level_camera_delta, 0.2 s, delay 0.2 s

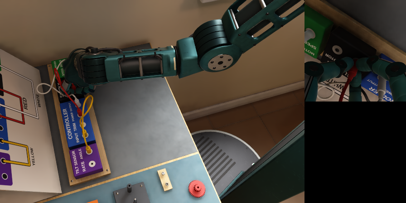R -188 701 463, -33 94 6, 29 16 -94, 6, tips 0 -12 151, 9 5 149, -10 6 151. Base. Camera 757, 5 85 52, 100 -6 0

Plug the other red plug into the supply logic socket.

R500501500500500499494t500511495i490494495m513492493 B500500500
